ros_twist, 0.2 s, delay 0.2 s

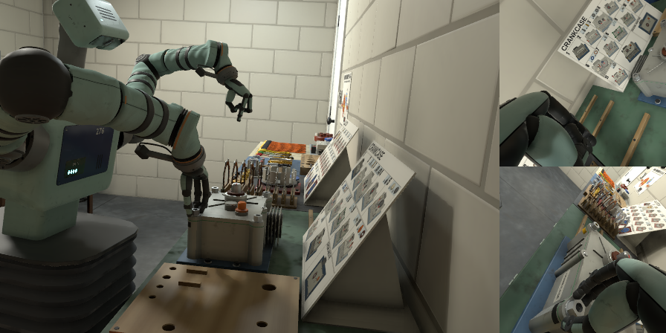R 396 -34 978, 0 -2 -100, 10 100 -2, 22, tips 13 22 105, 18 57 105, 4 57 105. L 362 360 1143, 0 0 -100, -98 20 0, 0, tips 18 -37 67, 14 -40 105, 5 -37 62. Camera 741 -872 1241, -26 95 -18, 96 28 6

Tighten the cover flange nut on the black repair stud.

right_twist: {linear: {x: -0.003, y: 0.004, z: -0.005}, angular: {x: 0.05, y: 0.01, z: 0.71}}
right_gripper: {position: 0.023}
right_thumb: {thumb_x: 0.000, thumb_y: 0.000, thumb_z: 0.000}
right_index: {index_x: 0.000, index_y: 0.000, index_z: 0.000}
right_middle: {middle_x: 0.000, middle_y: 0.000, middle_z: 0.000}
left_twist: {linear: {x: 0.002, y: 0.001, z: -0.001}, angular: {x: 0.00, y: 0.00, z: 0.00}}
left_gripper: {position: 0.000}
left_thumb: {thumb_x: 0.000, thumb_y: 0.000, thumb_z: 0.000}
left_index: {index_x: 0.000, index_y: 0.000, index_z: 0.000}
left_middle: {middle_x: 0.000, middle_y: 0.000, middle_z: 0.000}
